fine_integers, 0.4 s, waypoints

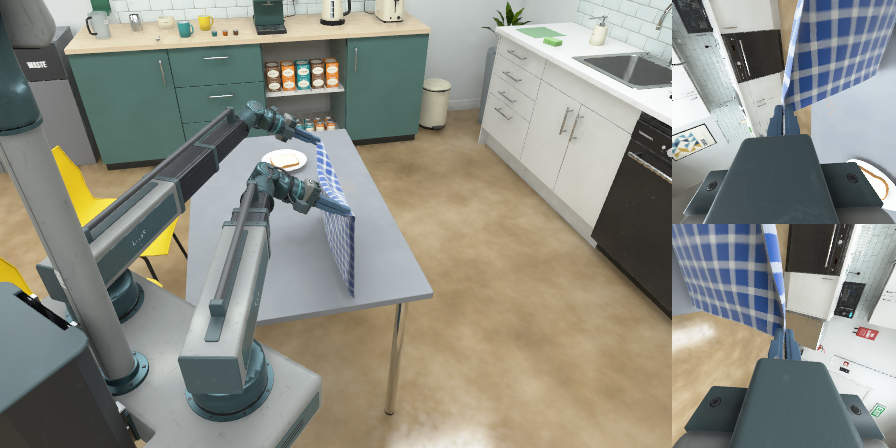R 611 -55 1048, 60 -61 -52, 37 -36 86, 2. L 912 245 1047, 66 -54 -52, -35 39 -85, 2. Camera -264 -586 1763, 68 43 -59, 54 -84 0
61112,-5473,104760,19808,8287,4503,237,91168,24507,104660,-9381,22070,-11938,224

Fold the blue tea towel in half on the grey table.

67561,-12124,108101,18416,7699,4983,221,97592,17819,107961,-9202,20081,-12431,0
